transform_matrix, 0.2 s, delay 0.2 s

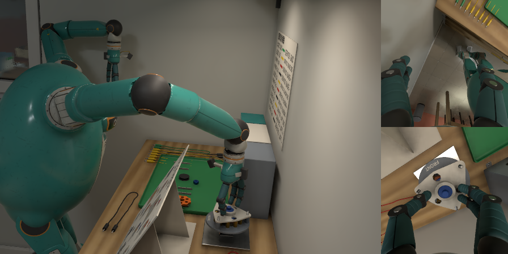R 452 -439 106, 2 2 -100, 80 60 3, 51, tips 0 -35 145, 12 34 146, -12 34 147. L 253 375 299, 0 0 -100, 0 -100 0, 126, tips 0 75 145, 12 -74 147, -12 -74 147. Base. Camera -59 -1386 691, 35 88 -31, 94 -34 7
right matrix: -0.596 0.803 0.023 0.452 0.803 0.595 0.019 -0.439 0.002 0.030 -1.000 0.106; gripper: 0.051; thumb: 0.000 -0.035 0.145; index: 0.012 0.034 0.146; middle: -0.012 0.034 0.147
left matrix: 1.000 0.000 0.002 0.253 0.000 -1.000 0.003 0.375 0.002 -0.003 -1.000 0.299; gripper: 0.126; thumb: 0.000 0.075 0.145; index: 0.012 -0.074 0.147; middle: -0.012 -0.074 0.147
base: 0.000 0.000 0.000

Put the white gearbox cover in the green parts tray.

right matrix: -0.596 0.803 0.025 0.453 0.803 0.595 0.020 -0.439 0.001 0.032 -0.999 0.098
left matrix: 1.000 0.000 0.002 0.253 0.000 -1.000 0.003 0.376 0.002 -0.003 -1.000 0.299
